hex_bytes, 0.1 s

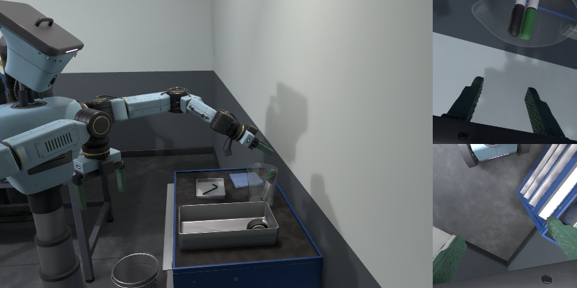R -311 443 792, 0 100 0, 62 0 78, 110. L 190 445 1156, 83 54 14, -17 0 98, 57. Camera 681, 0 35 94, 100 0 0

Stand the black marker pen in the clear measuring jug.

8008008008008008000007B480978F8098007F41D7
